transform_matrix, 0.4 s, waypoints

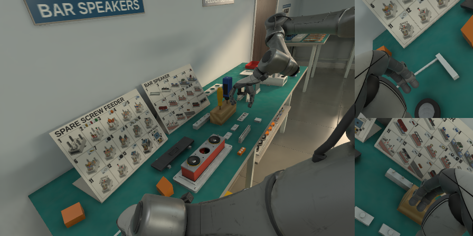R 517 -85 159, 2 0 -100, 99 -16 1, 59, tips 12 14 134, 25 89 135, 7 88 135, -11 44 71. L 608 573 58, 2 0 -100, -99 17 -2, 59, tips 12 -13 134, 25 -88 135, 7 -89 135, -11 -44 71. Base. Camera 347 744 565, 48 -73 -49, -86 -49 -11
right matrix: 0.163 0.986 0.016 0.517 0.987 -0.163 0.003 -0.085 0.006 0.015 -1.000 0.159; gripper: 0.059; thumb: 0.012 0.014 0.134; index: 0.025 0.089 0.135; middle: 0.007 0.088 0.135; ring: -0.011 0.044 0.071
left matrix: -0.167 -0.986 0.017 0.608 -0.986 0.167 -0.004 0.573 0.001 -0.017 -1.000 0.058; gripper: 0.059; thumb: 0.012 -0.013 0.134; index: 0.025 -0.088 0.135; middle: 0.007 -0.089 0.135; ring: -0.011 -0.044 0.071
base: 0.000 0.000 0.000

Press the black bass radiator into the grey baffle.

right matrix: 0.163 0.986 0.015 0.517 0.987 -0.163 0.003 -0.085 0.006 0.015 -1.000 0.159; thumb: 0.012 0.013 0.134; ring: -0.011 0.044 0.072
left matrix: -0.166 -0.986 0.017 0.608 -0.986 0.166 0.000 0.577 -0.003 -0.017 -1.000 0.034; gripper: 0.061; thumb: 0.012 -0.012 0.134; index: 0.025 -0.089 0.135; middle: 0.007 -0.090 0.135; ring: -0.011 -0.044 0.072
